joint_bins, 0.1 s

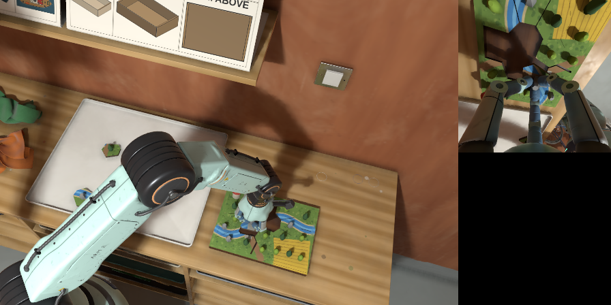R joints 43 44 95 4 38 149, 386 -370 75, -1 0 -100, -97 26 1, 11, tips 0 -12 146, 12 8 146, -11 7 146. Torso joints 321. Base. Camera -83 -381 1200, 51 10 -85, 27 -96 4

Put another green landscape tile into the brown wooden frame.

128 132 127 128 125 128 13 128 128 128 128 128 128 128 128 128 128 128 128 128
